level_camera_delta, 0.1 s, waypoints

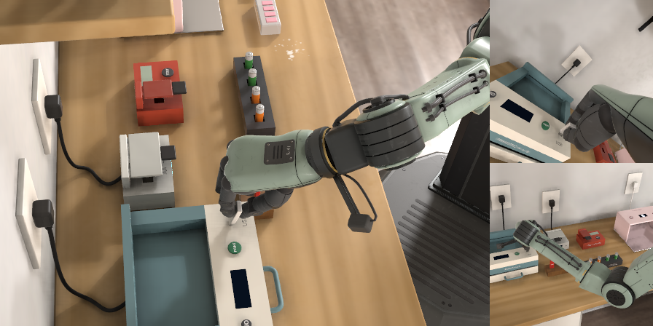R 22 884 630, -26 95 16, -96 -27 3, 0, tips 19 44 148, 22 64 151, 8 55 76, -13 52 68. Camera 1022, 3 78 63, 100 -4 0

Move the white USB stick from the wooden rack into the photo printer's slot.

R505501499500500500501t506528488i506470485m500500500r500499500
